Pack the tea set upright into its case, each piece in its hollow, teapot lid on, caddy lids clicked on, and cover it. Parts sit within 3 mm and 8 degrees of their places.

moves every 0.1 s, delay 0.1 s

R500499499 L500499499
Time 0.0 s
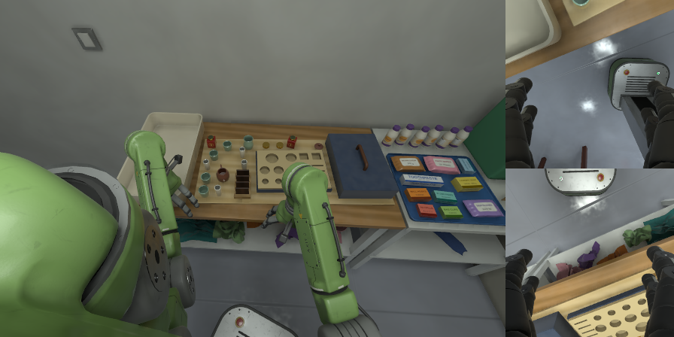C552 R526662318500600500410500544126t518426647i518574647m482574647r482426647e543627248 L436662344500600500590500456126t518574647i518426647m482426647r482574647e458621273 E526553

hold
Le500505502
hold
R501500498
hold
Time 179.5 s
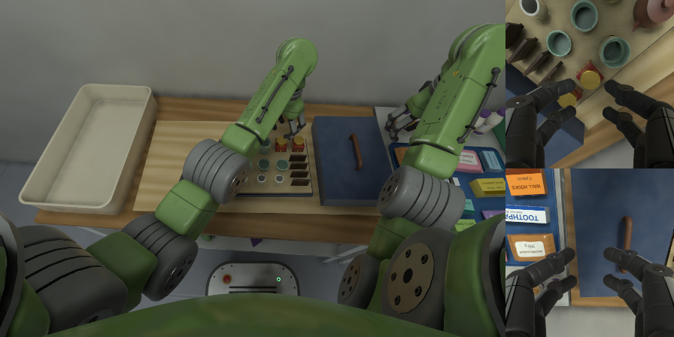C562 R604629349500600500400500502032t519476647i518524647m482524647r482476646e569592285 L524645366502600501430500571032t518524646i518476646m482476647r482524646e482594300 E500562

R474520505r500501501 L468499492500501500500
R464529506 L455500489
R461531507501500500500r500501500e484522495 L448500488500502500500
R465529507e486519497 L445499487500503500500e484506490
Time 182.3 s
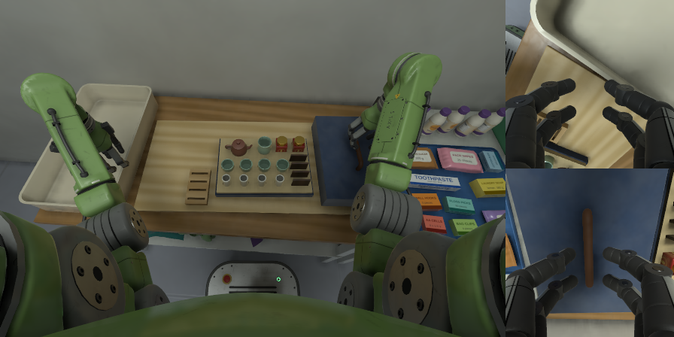C562 R585646354500600500400500502030t519477647i518523647m482523647r482477646e561605283 L399645338500600500450500587032t518524646i518476646m482476647r482524646e435607274 E500562

hold
hold
L501500500
hold
hold
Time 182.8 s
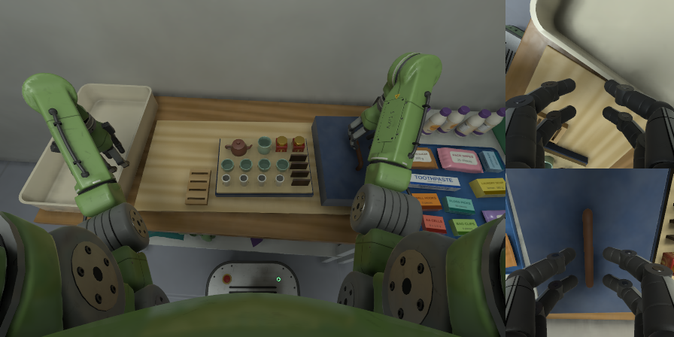C562 R585646354500600500400500502030t519477647i518523647m482523647r482477646e561605283 L399645338500600500450500587032t518524646i518476646m482476647r482524646e435607274 E500562

hold
R501515499
R502530499
R502534498
R501527499500500500500
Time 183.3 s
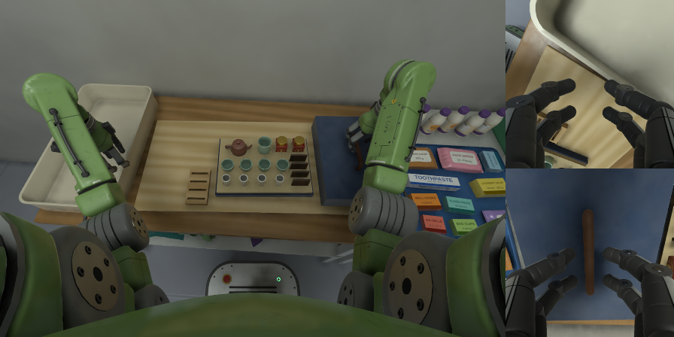C562 R585654354500600500400500502030t519477647i518523647m482523647r482477646e561611283 L399645338500600500450500587032t518524646i518476646m482476647r482524646e435607274 E500562

R500516499
hold
hold
hold
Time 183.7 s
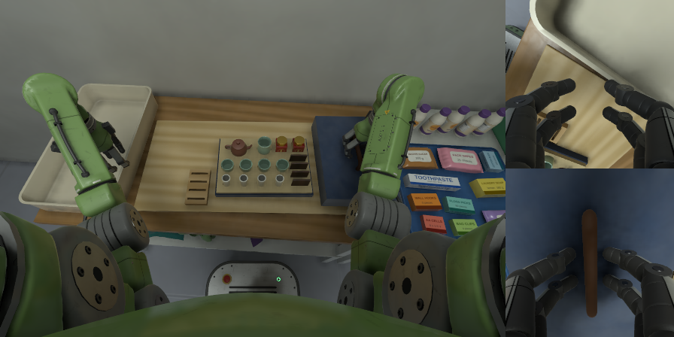C562 R585660354500600500400500502030t519477647i518523647m482523647r482477646e561613282 L399645338500600500450500587032t518524646i518476646m482476647r482524646e435607274 E500562

Rt500504500i500497500m500497500r500502500
Rt500506500i500495500m500495500r500505500
Ri500495500
Rt500506500i500495500m500495500r500505500
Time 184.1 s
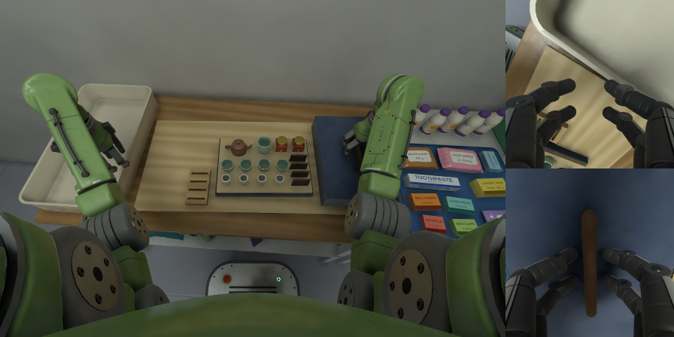C562 R585660354500600500400500502021t519482647i518519647m482520647r482480646e561613282 L399645338500600500450500587032t518524646i518476646m482476647r482524646e435607274 E500562

Rt500506500i500495500m500495500r500505500
Rt500506500i500495500m500495500r500505500
Rt500506500i500495500m500495500r500505500
Rt500506500i500495500m500495500r500505500
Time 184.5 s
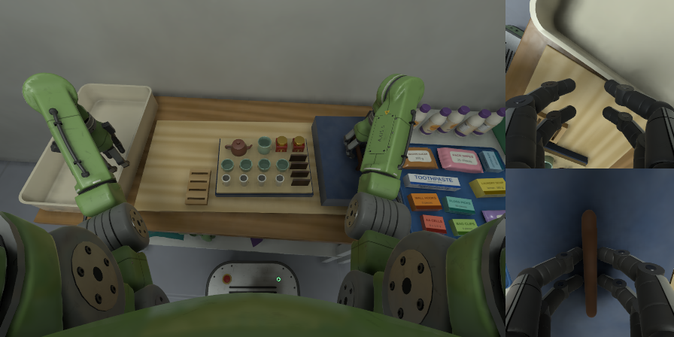C562 R585660354500600500400500502010t519488647i518515647m482515647r482485646e561613282 L399645338500600500450500587032t518524646i518476646m482476647r482524646e435607274 E500562

Rt500506500i500495500m500495500r500505500
Rt499505500i500495500m500495500r500505500
Ri500494500m500495500r500505500
R500497499t500501499i500494500m500495500r500505500
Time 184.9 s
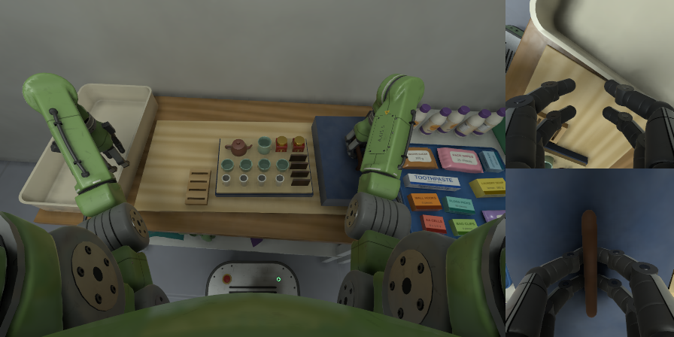C562 R585660354500600500400500502000t519494647i518509647m482510647r482490647e561613282 L399645338500600500450500587032t518524646i518476646m482476647r482524646e435607274 E500562

R500491499t500502499i500497499m500497500r500503500
R500478499t500506497i500494497m500495498r500504498 L500499499
R499463499t500508497i500493496m500494496r500505497
R497451499m500493496
